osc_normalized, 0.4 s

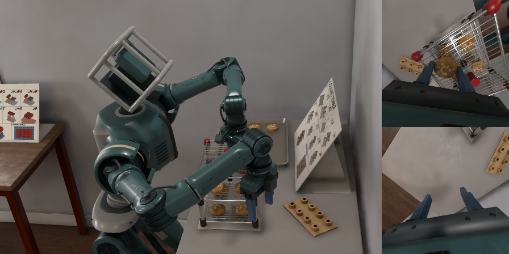R 464 -332 262, 0 0 -100, 53 85 0, 70. L 382 -61 228, 0 0 -100, -70 71 0, 53. Base. Camera 539 -1399 1127, -19 85 -49, 98 16 -11

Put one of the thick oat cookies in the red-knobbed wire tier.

[0.000, 0.000, 0.000, 0.000, 0.000, 0.000, -0.28, 0.003, -0.001, -0.012, 0.000, 0.000, 0.000, 0.07, 0.000, 0.000, 0.000]
